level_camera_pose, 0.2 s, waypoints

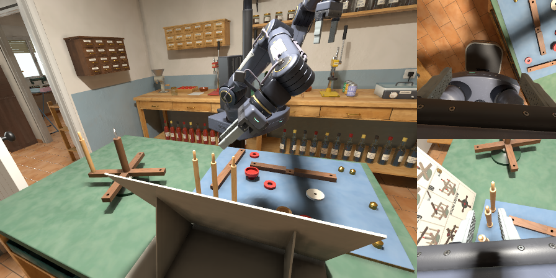R 28 219 465, -70 71 9, 13 0 99, 36. L 455 -10 839, 0 100 0, -79 0 -61, 110. Base. Camera 459, -3 42 91, 100 7 0
R507555366430571509513500599036 L614498460500600500421500439110 B500500500

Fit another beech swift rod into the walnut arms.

R517561363430570509512500599036
